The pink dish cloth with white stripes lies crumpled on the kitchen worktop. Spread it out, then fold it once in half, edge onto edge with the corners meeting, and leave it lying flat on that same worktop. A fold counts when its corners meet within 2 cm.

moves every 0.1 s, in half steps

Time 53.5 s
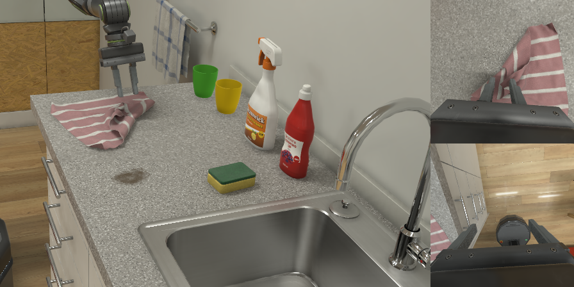C527 R371650566500600500408500460110e309600606 L459664631520595477409510460030e416622712

L543476486519478522500
L540478485518478520500
L536478487517480518500
L525482491512486514500
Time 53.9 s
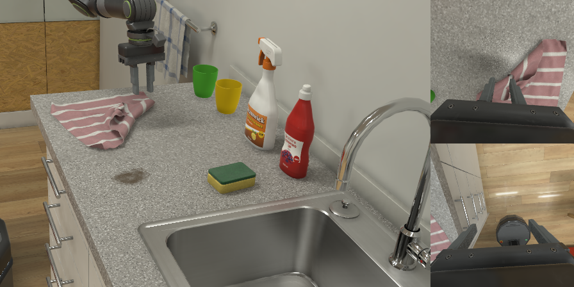C527 R372650566500600500408500460110e309601606 L468660628507599492415502447030e421617693

L513486495508490507500
L504492500
hold
L497498504500500500500
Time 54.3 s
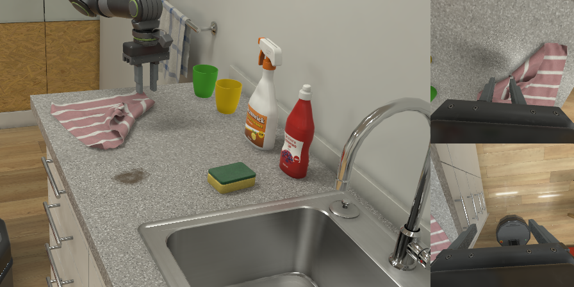C527 R372650566500600500408500460110e309601606 L469659627505600495417501444030e422615688

hold
hold
L488504504500508500500
L477512508503518501497
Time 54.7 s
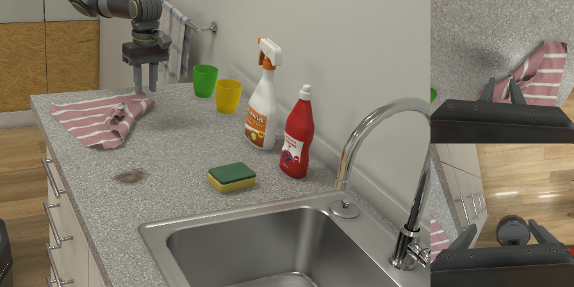C527 R372650566500600500408500460110e309601606 L468660627504600495415501448030e421616688

L466520513504526503500
L460524515504532503500
L457528516505536502500
L457530516505536502500
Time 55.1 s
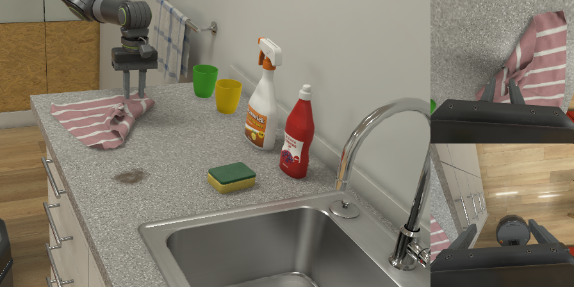C527 R372650566500600500408500460110e309601606 L460666630502600498404501471027e419620692

L462536514504530503500
L472542511504524503500
L483546507
L493546504500504500500
